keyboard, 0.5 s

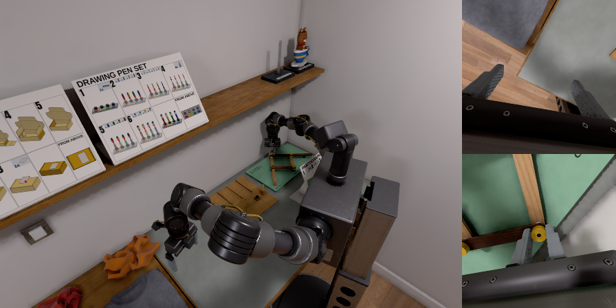R 247 1137 1528, 0 100 0, -100 0 1, 23. L -197 841 545, 0 100 0, 49 0 87, 110. Base. Camera 1201, -2 59 80, 100 4 0

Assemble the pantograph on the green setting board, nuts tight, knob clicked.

R> q5 z15
